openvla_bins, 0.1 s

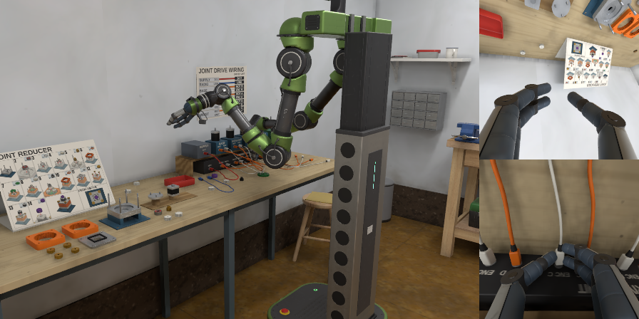R 93 -15 2566, -16 93 33, -55 19 -81, 6, tips 0 -11 144, 12 12 146, -12 12 147. L -279 -153 1784, -79 54 30, -36 -2 -93, 25, tips 0 21 145, 12 -21 146, -12 -20 146. Base. Camera 1443, 0 -97 -24

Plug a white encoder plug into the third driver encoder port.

127 128 129 128 128 128 0 128 128 128 128 128 128 128 128 128 128 128 128 128 128 128 50 128 128 128 128 128 128 128 128 128 128 128 128
